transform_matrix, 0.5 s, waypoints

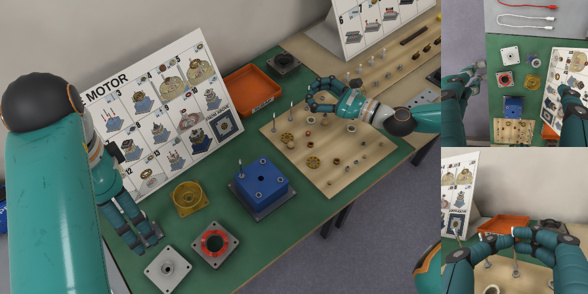R 578 -329 77, 99 9 -6, 9 -100 0, 0, tips 0 -10 130, 12 6 131, -12 6 131. L 582 226 297, -1 0 -100, 97 -23 -1, 126, tips 0 75 145, 12 -74 147, -12 -74 147. Base. Camera 277 262 778, 44 -36 -82, -75 -65 -11
right matrix: 0.060 0.090 0.994 0.578 0.009 -0.996 0.089 -0.329 0.998 0.004 -0.060 0.077; gripper: 0.000; thumb: 0.000 -0.010 0.130; index: 0.012 0.006 0.131; middle: -0.012 0.006 0.131
left matrix: 0.232 0.973 -0.005 0.582 0.973 -0.232 0.003 0.226 0.001 -0.006 -1.000 0.297; gripper: 0.126; thumb: 0.000 0.075 0.145; index: 0.012 -0.074 0.147; middle: -0.012 -0.074 0.147
base: 0.000 0.000 0.000

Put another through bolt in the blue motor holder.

right matrix: 0.048 0.294 0.955 0.560 0.021 -0.956 0.293 -0.275 0.999 0.006 -0.052 0.140; thumb: 0.000 -0.002 0.125; index: 0.012 -0.001 0.127; middle: -0.012 -0.001 0.127
left matrix: 0.232 0.973 -0.005 0.582 0.973 -0.232 0.003 0.225 0.001 -0.005 -1.000 0.297
